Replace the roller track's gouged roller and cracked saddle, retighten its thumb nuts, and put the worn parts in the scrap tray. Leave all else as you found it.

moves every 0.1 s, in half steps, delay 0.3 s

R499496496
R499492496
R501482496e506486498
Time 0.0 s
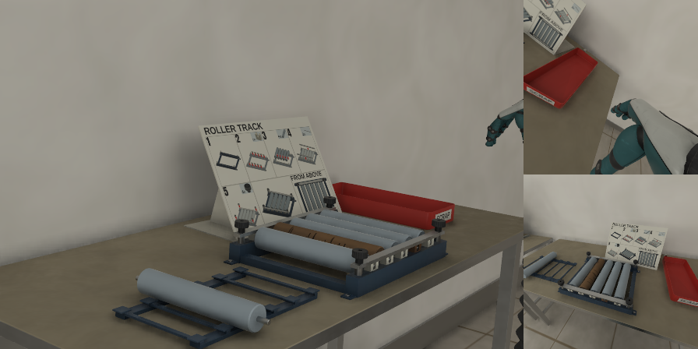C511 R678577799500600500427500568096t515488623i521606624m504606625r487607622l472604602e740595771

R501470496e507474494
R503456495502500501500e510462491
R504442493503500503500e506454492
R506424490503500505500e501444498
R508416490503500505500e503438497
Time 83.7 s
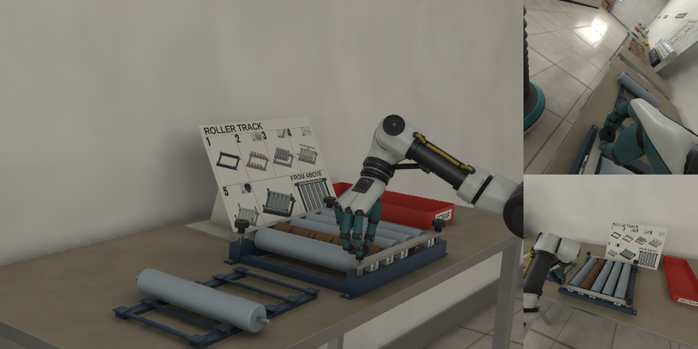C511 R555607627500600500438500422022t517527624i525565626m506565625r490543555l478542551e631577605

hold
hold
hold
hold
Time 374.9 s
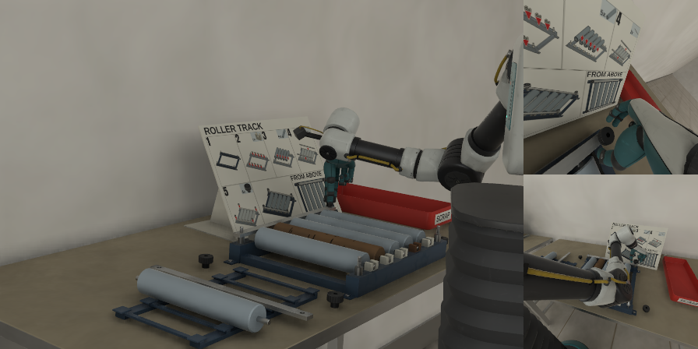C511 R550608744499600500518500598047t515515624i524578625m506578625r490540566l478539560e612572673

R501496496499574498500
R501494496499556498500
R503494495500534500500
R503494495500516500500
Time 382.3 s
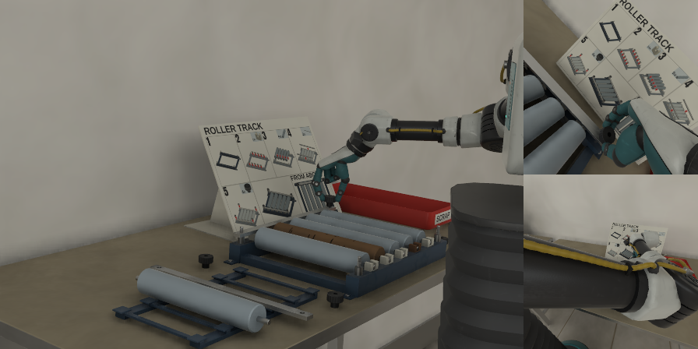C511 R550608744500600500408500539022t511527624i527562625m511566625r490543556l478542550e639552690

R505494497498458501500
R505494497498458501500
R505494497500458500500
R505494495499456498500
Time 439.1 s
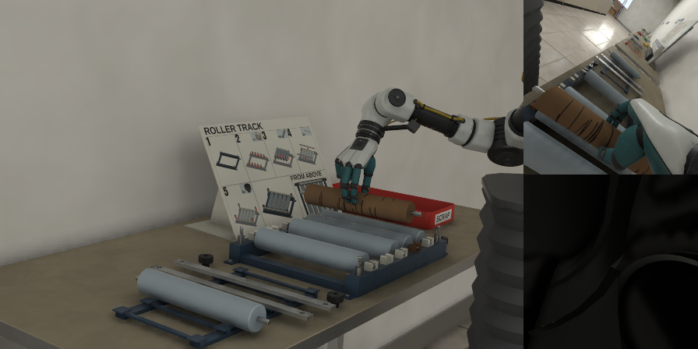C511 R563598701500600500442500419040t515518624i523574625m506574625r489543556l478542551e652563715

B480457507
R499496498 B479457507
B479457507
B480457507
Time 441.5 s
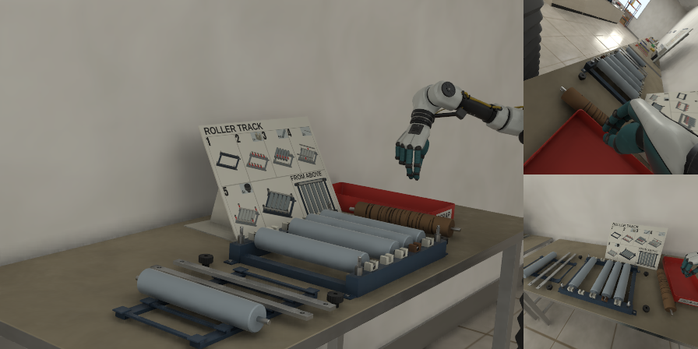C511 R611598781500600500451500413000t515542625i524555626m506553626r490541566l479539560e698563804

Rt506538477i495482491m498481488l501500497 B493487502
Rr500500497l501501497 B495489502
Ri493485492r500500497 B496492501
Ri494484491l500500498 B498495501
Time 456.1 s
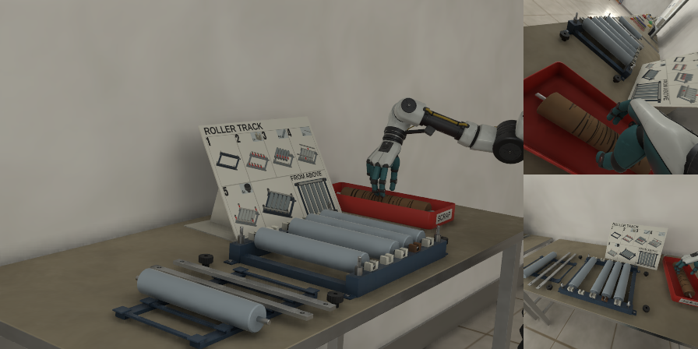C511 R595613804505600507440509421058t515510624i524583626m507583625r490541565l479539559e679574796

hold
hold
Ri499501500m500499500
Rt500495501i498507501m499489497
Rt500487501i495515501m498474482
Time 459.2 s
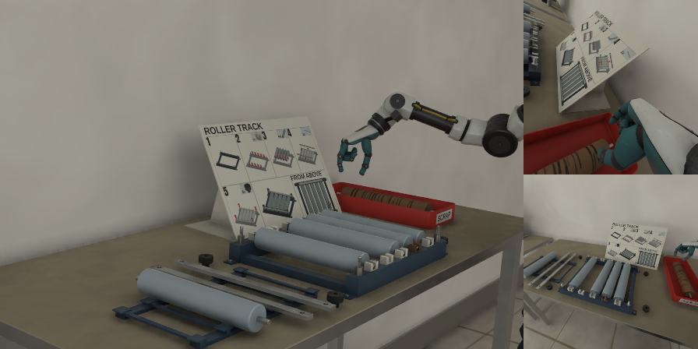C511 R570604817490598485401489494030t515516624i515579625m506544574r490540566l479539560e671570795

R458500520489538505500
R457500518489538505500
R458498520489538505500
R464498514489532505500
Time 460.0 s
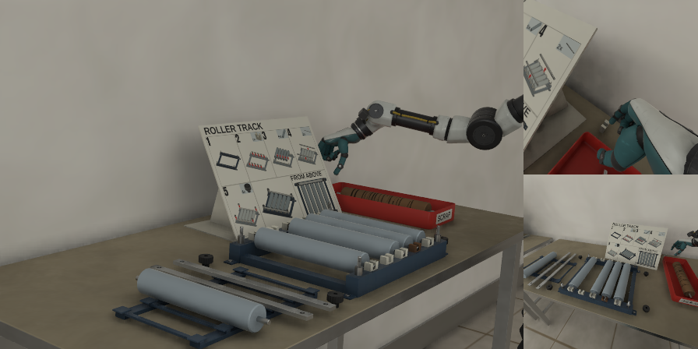C511 R553605825474594476411487544031t515515624i515579625m506544574r490540566l479539560e658564787

hold
hold
hold
hold
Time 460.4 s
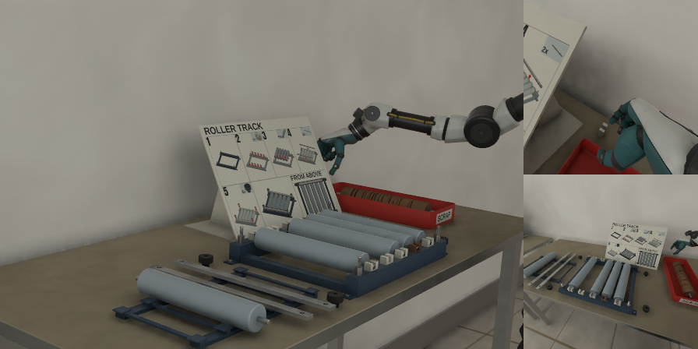C511 R551605826472593477414486549031t515515624i515579625m506544574r490540566l479539560e656563786

hold
R503494495
hold
R503494497e499508502
Re499514504
Re500522506
Re500524506
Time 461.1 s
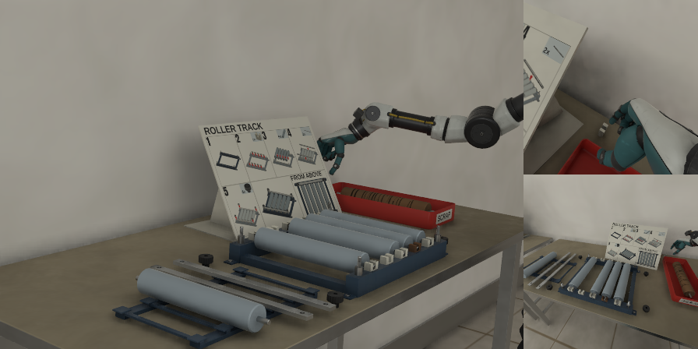C511 R551605825472593477414486549031t515515624i515579625m506544574r490540566l479539560e656563786

R501492498e500528508
R501492498e498532509
Re498536509
Re497538511
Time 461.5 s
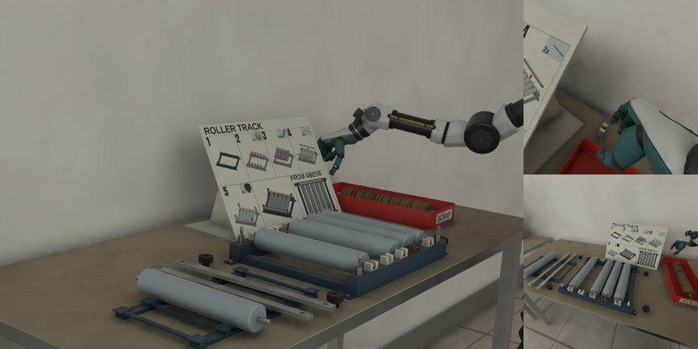C511 R551605826472593477414486549031t515515624i515579625m506544574r490540566l479539560e657567787

Re497540511
Re495542512
Re495540512
Re493538512
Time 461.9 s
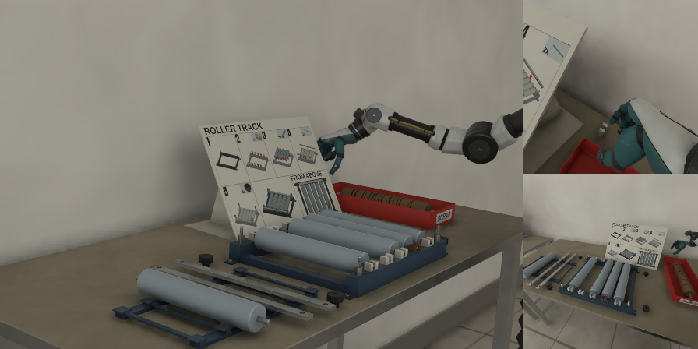C511 R551605826472593477414486549031t515515624i515579625m506544574r490540566l479539560e657574788

Re493536512
Re491536513
Re491538513
Re489538513
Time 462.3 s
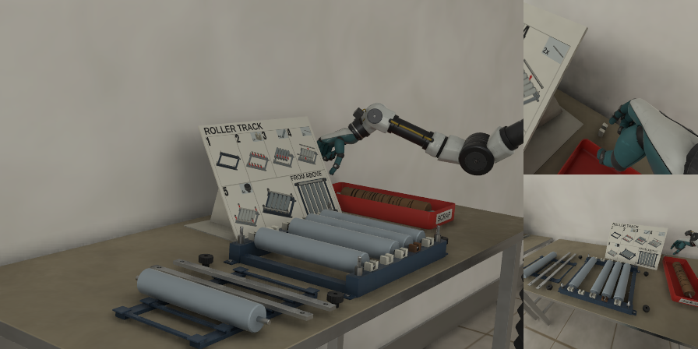C511 R551605826472593477414486549031t515515624i515579625m506544574r490540566l479539560e656583790

Re489538513
Re487536514
Re487536512
Re487532512
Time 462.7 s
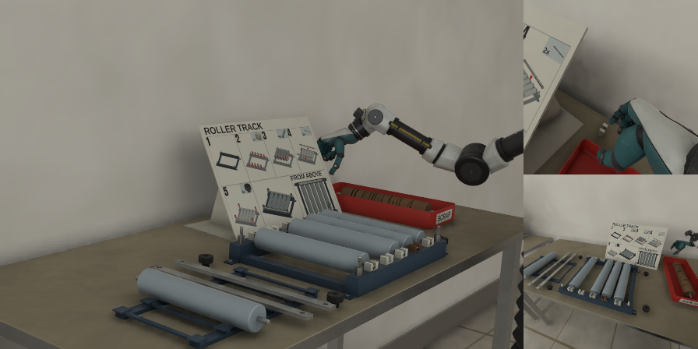C511 R551605825472593477414486549031t515515624i515579625m506544574r490540566l479539560e654591792

Re488528509
R503496497e490522509
Re491518506
Re493514506
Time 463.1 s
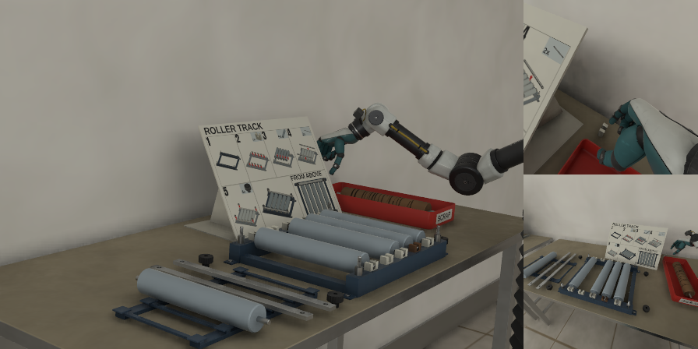C511 R551605825472593477414486549031t515515624i515579625m506544574r490540566l479539560e652598794

R501498498
R501500498e495506503
hold
hold
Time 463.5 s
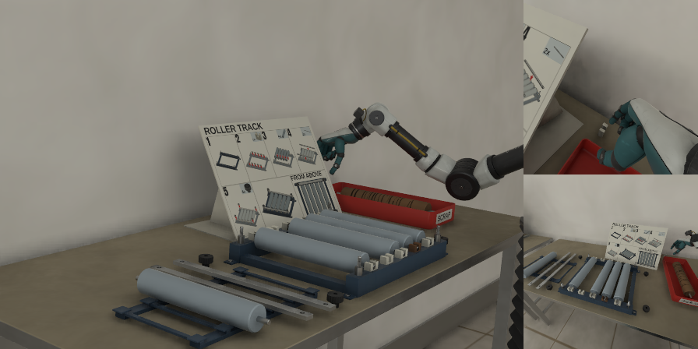C511 R551605825472593477414486549031t515515624i515579625m506544574r490540566l479539560e650602795

R502496499
hold
hold
hold
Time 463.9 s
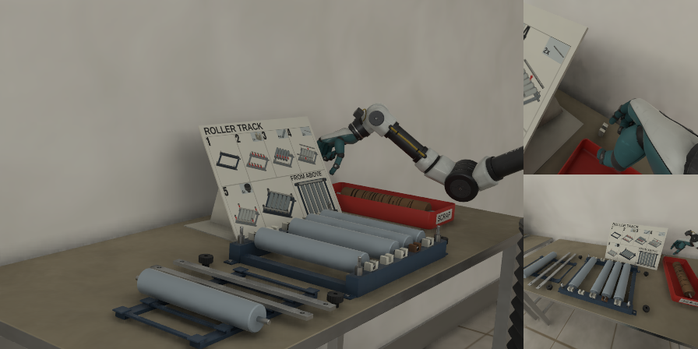C511 R551605825472593477414486549031t515515624i515579625m506544574r490540566l479539560e649603796

R492502502499504498500t500502500i500499500
R479504506499506498500t501511499i501490499m500500499r500500499l500500499
R463508510497512497500t500503500i500496500m500499500r501500500
R454512512497516497500t501512499i501489499m500500499r500500499
R452518515497516495500t499497501i499503501m500500501r500500501
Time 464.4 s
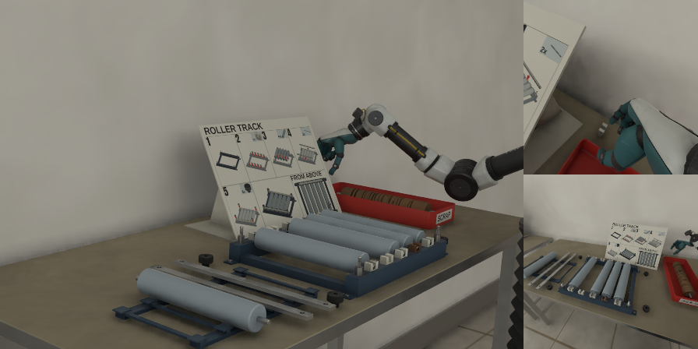C511 R550605826472593477415487551030t515516624i515578625m506544574r490540566l479539560e649603795

R456522514498514494500l500500501
R470532512499510496500m500500501
R481542507499506498500t500497500
R493542506
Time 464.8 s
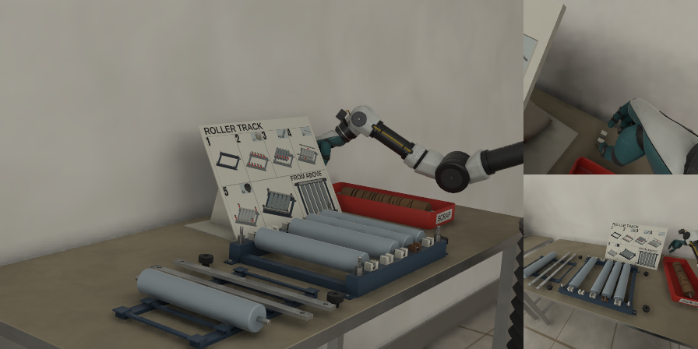C511 R541608829473593477419491558020t515523624i516572625m506543574r490540566l479539559e641596790

R497530503
R500516500500500500500
hold
hold
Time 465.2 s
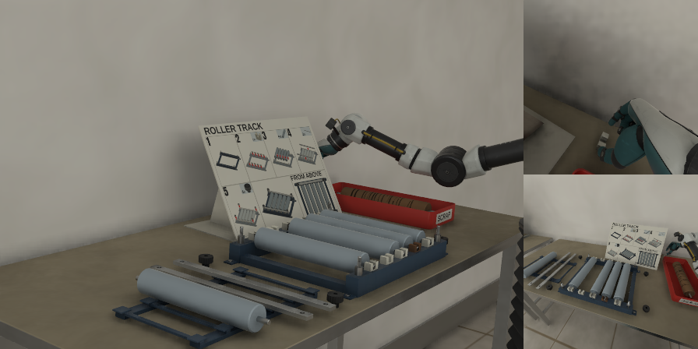C511 R537616831473594477421493561026t515518625i515575626m506544575r490540567l478539560e637592787

hold
hold
R503502497
R501508498500502500500
R501514498
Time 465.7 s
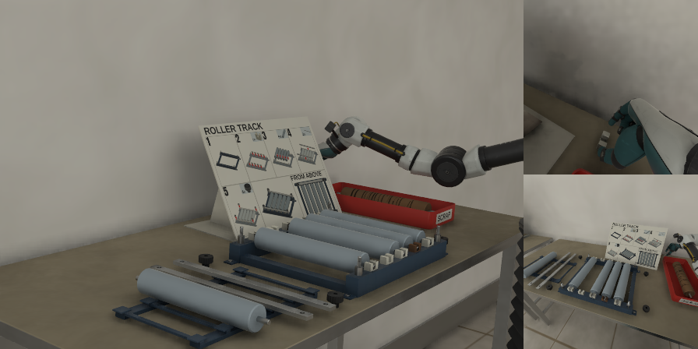C511 R537618831474594477421493561026t515518625i515575626m506544575r490540567l478539560e637592787

R501518498500504500500
R501520498
R501520496500504500500
R501516498
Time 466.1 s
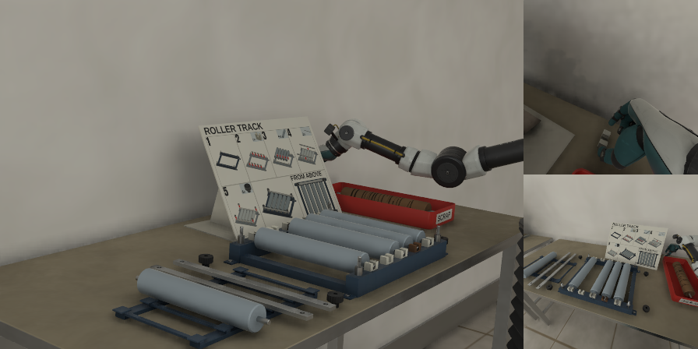C511 R537620831474594477422493562026t515518625i515575626m506544575r490540567l478539560e637592787

R501512498
hold
hold
hold
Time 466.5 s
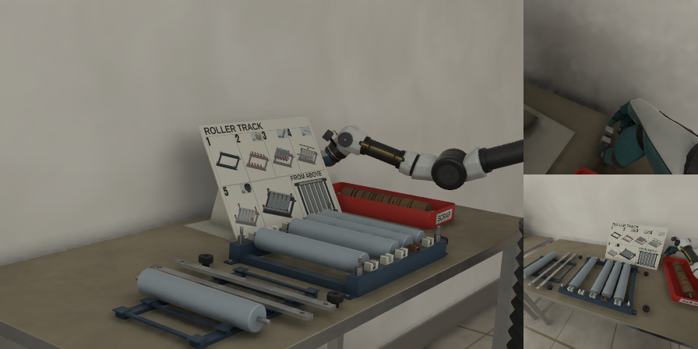C511 R536624831473594477423493563026t515518625i515575626m506544575r490540567l478539560e637594786

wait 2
Rt500507500i500493500
hold
Ri500493500
Rt500505500i500493500
R503496497t500505500i500493500
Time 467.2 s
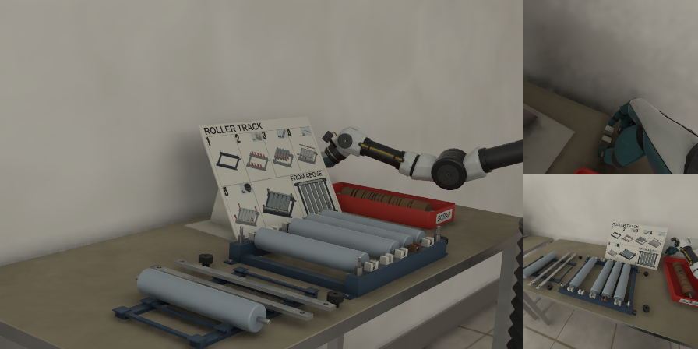C511 R536625831473594477423493563024t515519625i515574626m506543575r490540567l478539560e637594786

Rt500501499i500496499
Rt500508498i501490497m500500498r500500498l501500499
Rt501516495i502484494m500500497r500500497l501500497
Rt502522493i503480493m500500497
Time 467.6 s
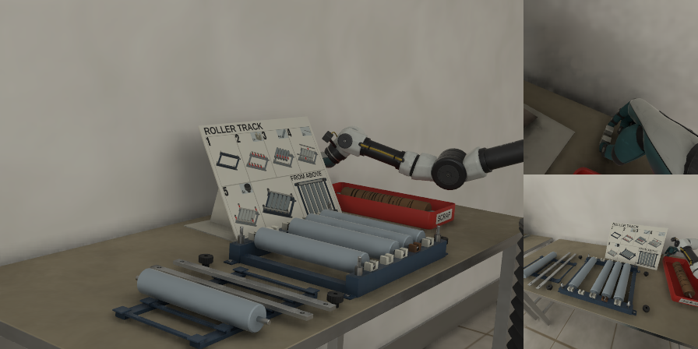C511 R536625831473594477423493563015t515525625i515567626m506543575r490540567l478539560e637594786

Rm500500497r500500497l501500497
Rm500500497r500500497l501500497
Rm500500497r500500497
Rt502520495m500500497r500500497l500500498
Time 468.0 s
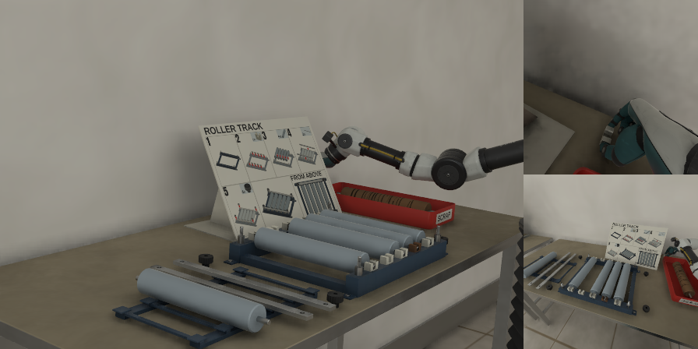C511 R536625831473594477423493563013t515526624i515565625m506544572r490540564l479539558e637594786

Rm500500497r500500497l500500498
hold
R503494497t502521494m500500497r500501497l500501498
R503486497
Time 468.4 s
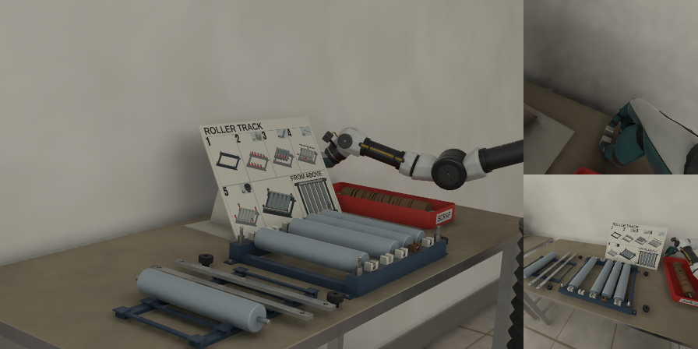C511 R536625831473594477423493563013t515526624i515565625m506544568r490540561l479539555e637594786

R503478497m500500497
R504466499
R504458499m500501498r500501499l500501499
R505452497
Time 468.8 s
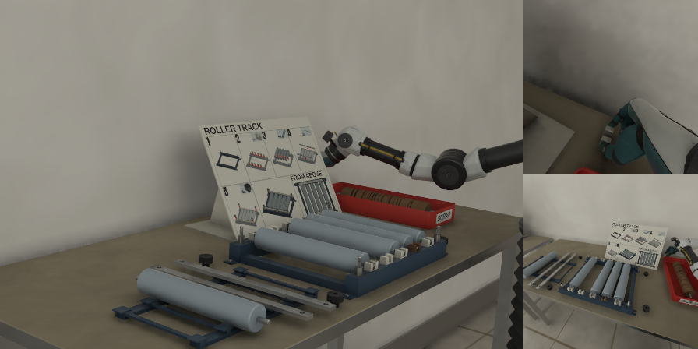C511 R536624831473594477423493563013t515526624i515565625m506544565r490541557l479540552e637594786

R509450494
R512452493r499502499l500501500
R516454491500498500500
R518456491500496500500
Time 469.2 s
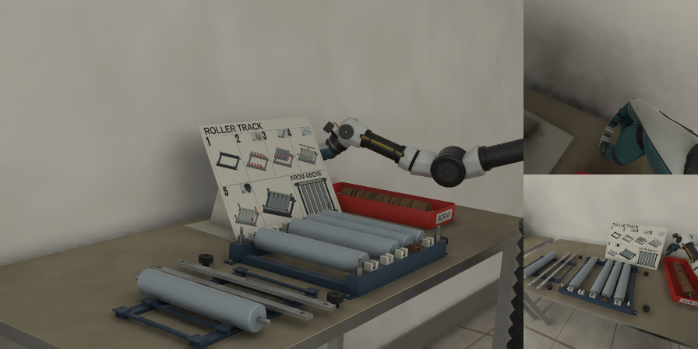C511 R537617831473594477423493563014t515526624i515565625m506545562r490542556l478541551e637592787

R520458490
R518462491500496500500
R514472492
R509482495
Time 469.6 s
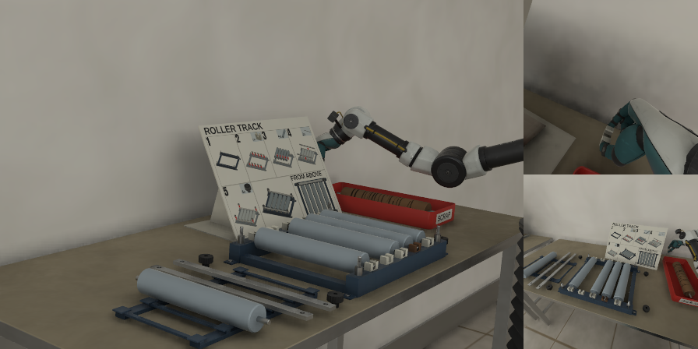C511 R539609830474594477422493562014t515526624i515565625m506545562r490543556l478542551e637592788

hold
hold
hold
R514494492500496500500
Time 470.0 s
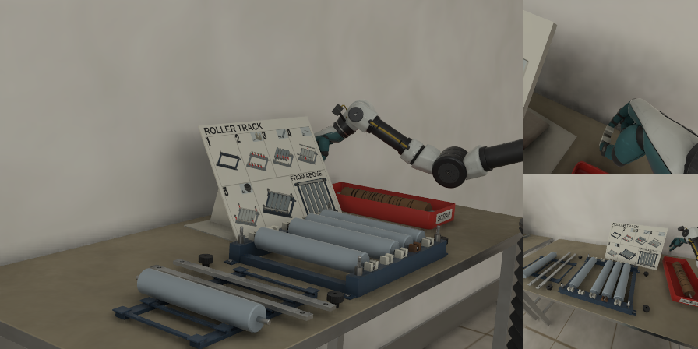C511 R541605829474594477421493561014t515526624i515565625m506545562r490543556l478542551e638593789

R527490486500492500500
R547486481502488499500
R560482478500486500500
R570480475500484500500
R572480475500482500500
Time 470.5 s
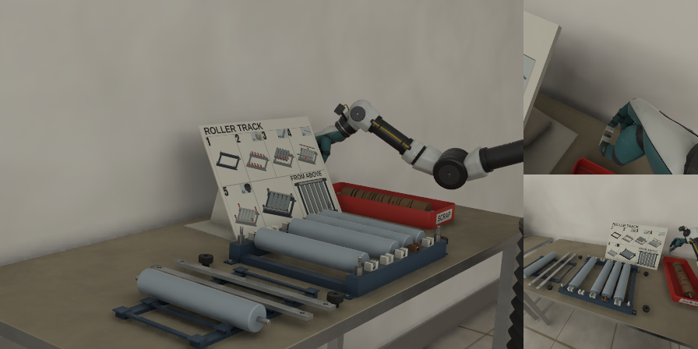C511 R543605828475594476420493559014t515526624i515565625m506545562r490543556l478542551e640595790

R558484478500484500500
R543488482498488499500
R524492487
R511494493500496500500
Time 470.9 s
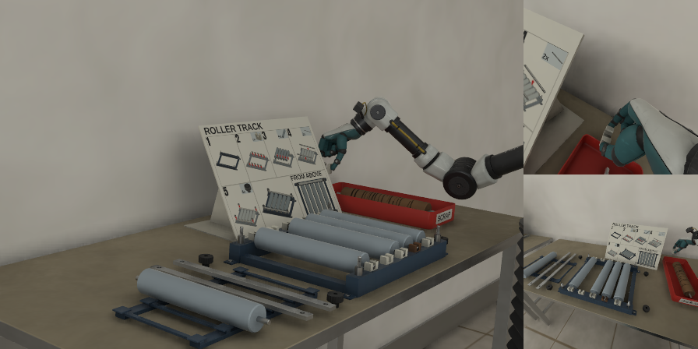C511 R555602824477594475415493551014t515526624i515565625m506545562r490543556l478542551e650602797

R503496497500498500500
hold
hold
hold
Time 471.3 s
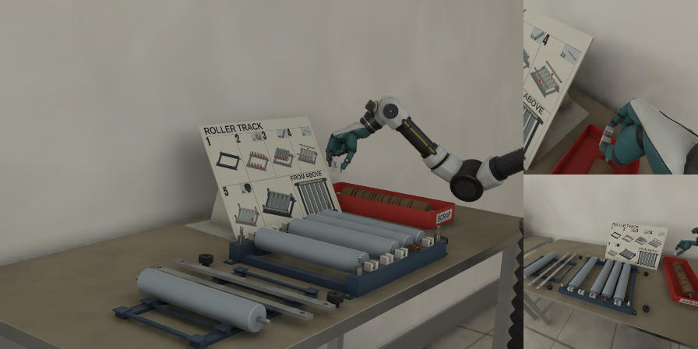C511 R561601822478594473412493547014t515526624i515565625m506545562r490543556l478542551e655604800

R501498498
Re504494499
Re507490496
Re509484495
Re511482493
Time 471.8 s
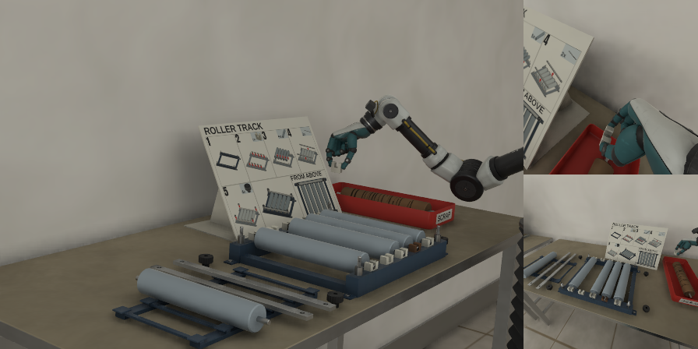C511 R561601822479594472412493546014t515526624i515565625m506545562r490543556l478542551e655604801

Re512480493
Re514476492
R501500498e514474490
Re516470490
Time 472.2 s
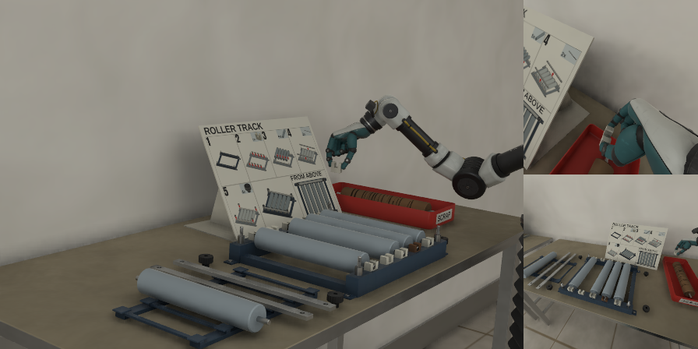C511 R561601822478594472412493546014t515526624i515565625m506545562r490543556l478542551e656601800

Re516468490
Re516466490
Re514466490
Re514466490
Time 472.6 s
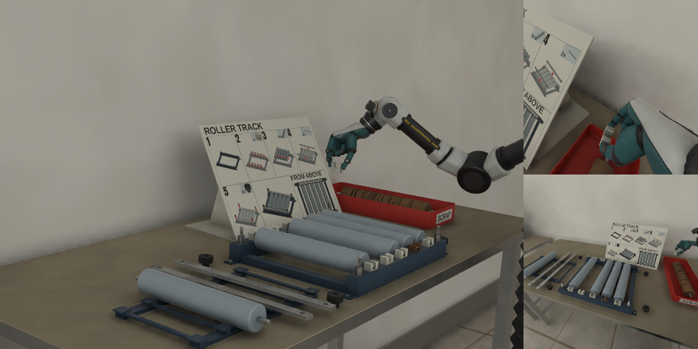C511 R561601822479594472412493546014t515526624i515565625m506545562r490543556l478542551e659596798

Re512466491
Re512464491
Rt501522493e512462491
Re510462489
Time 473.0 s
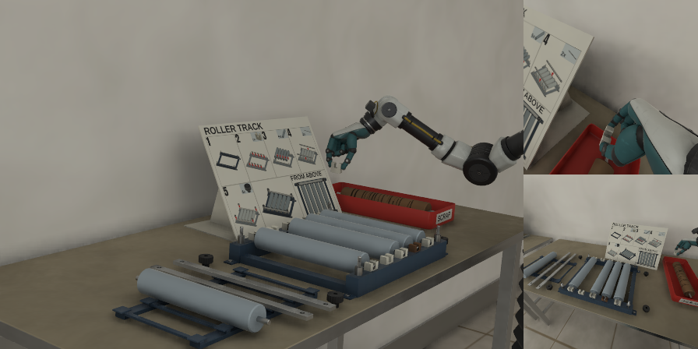C511 R561601822479594472412493546014t515526624i515565625m506545562r490543556l478542551e661590796

R503496497e510462489
Re508462490
Re508462490
Re506460490
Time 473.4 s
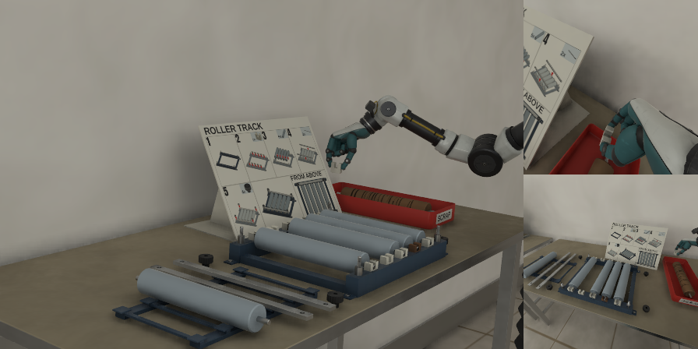C511 R561601822479594472412493546014t515526624i515565625m506545562r490543556l478542551e663583794

R501496498e506458490
Re504464491
Re502472493
R503496497e501482498
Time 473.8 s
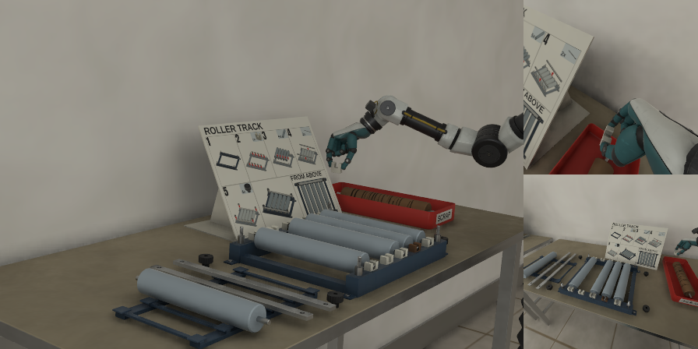C511 R561601822479594472412493546013t514526624i515565625m506545562r490543556l478542551e665576792

Re501486498
hold
hold
Rt502521494i503481494
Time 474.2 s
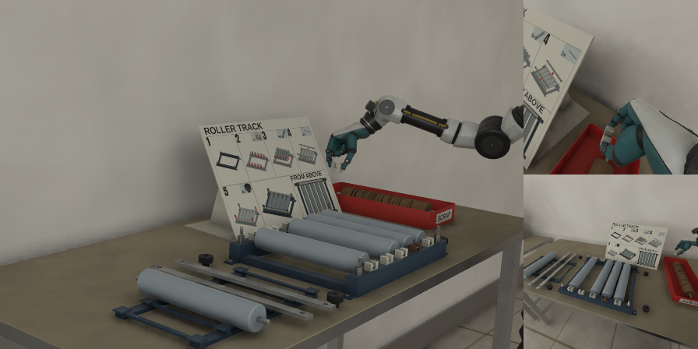C511 R561601822479594472412494546013t514526624i515565625m506545562r490543556l478542551e665570790

hold
hold
R516492490500496500500
R534492481500488500500
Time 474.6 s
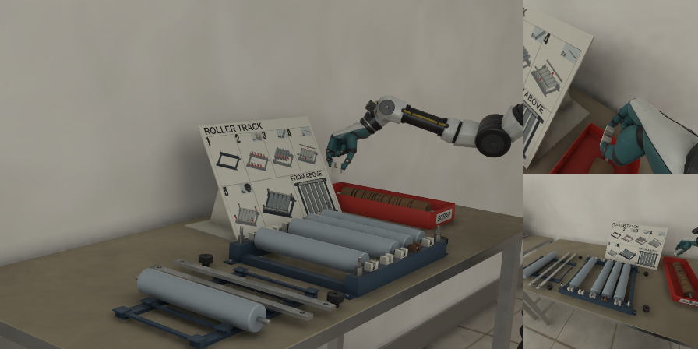C511 R561601822479594472412493546013t514526624i515565625m506545562r490543556l478542551e665570790

R558492468500480500500
R572492460501476502500
R581490454500472500500
R584492451500470500500
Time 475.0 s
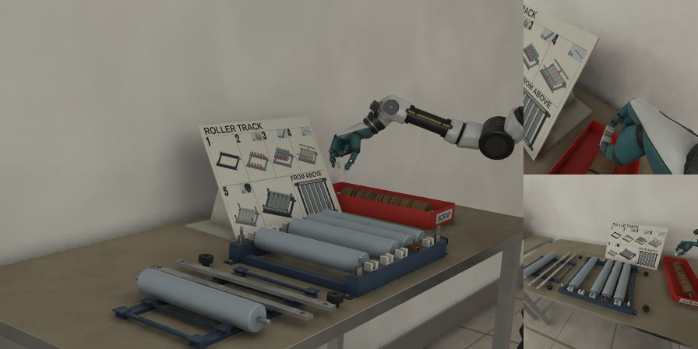C511 R565601820480594472410493542013t514526624i515565625m506545562r490543556l478542551e668571791

R582492451500470500500
R580494452498472501500
R566492460498476499500
R549492468498480499500
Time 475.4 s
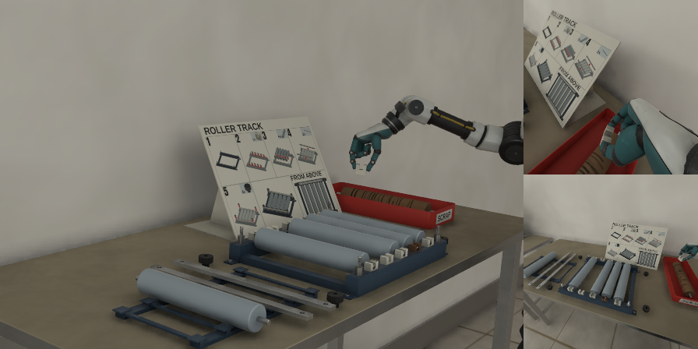C511 R580600811485594469404493526013t514526624i515565625m506545562r490543556l478542551e684575798

R528494480
hold
hold
hold
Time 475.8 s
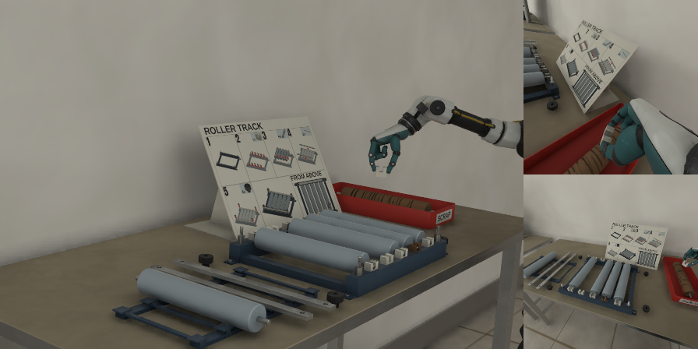C511 R591599804489594467401493511013t514526624i515565625m506545562r490543556l478542551e698573807

hold
hold
hold
R501496502
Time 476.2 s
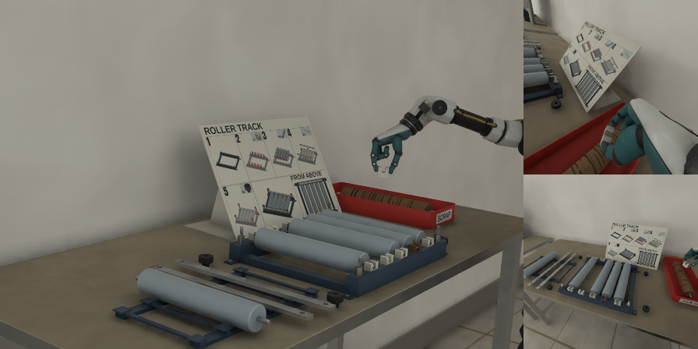C511 R592599804490594466401493511013t514526624i515565625m506545562r490543556l478542551e700572808

hold
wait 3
B501504499
B502512497
R498496494t503521494 B503522495
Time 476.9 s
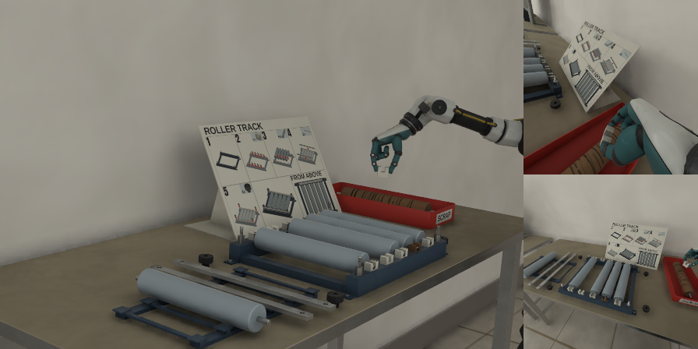C511 R592599804490594466401493511013t514526624i515565625m506545562r490543556l478542551e700571808

B504531493
B505540491
B506548489
B507554487
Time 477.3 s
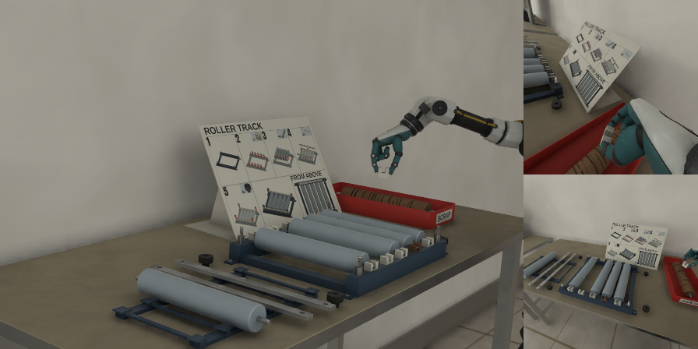C511 R592599802490593466401493511013t514526624i515565625m506545562r490543556l478542551e699572804

B509560486
B509565485
B510568484
B510571483
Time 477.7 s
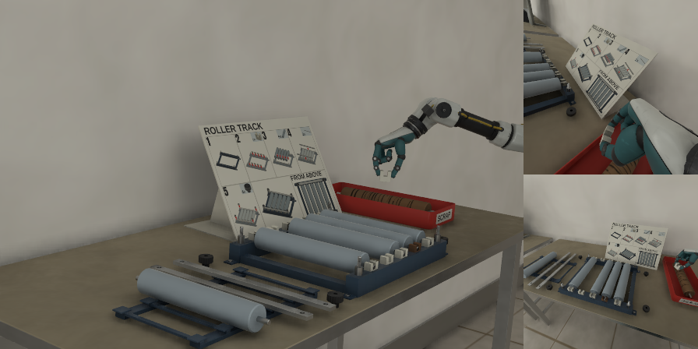C511 R591599785489594467401493514013t515526624i515565625m506545562r490543556l478542551e699572785

B510572483
B510572483
B510572483
B510568484
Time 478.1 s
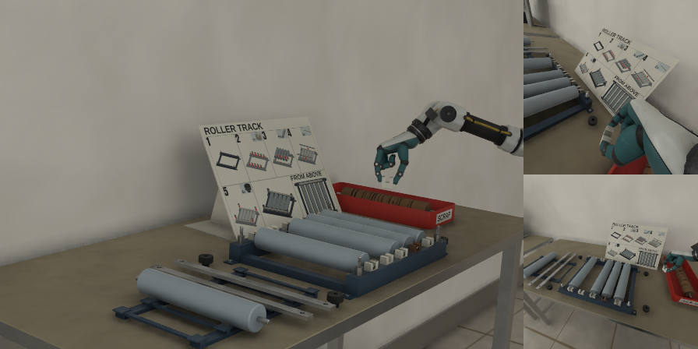C511 R589599763487594467402493519013t515526624i515565625m506545562r490543556l478542551e696572758

B509565485
B509561486
B508554487
B507548488
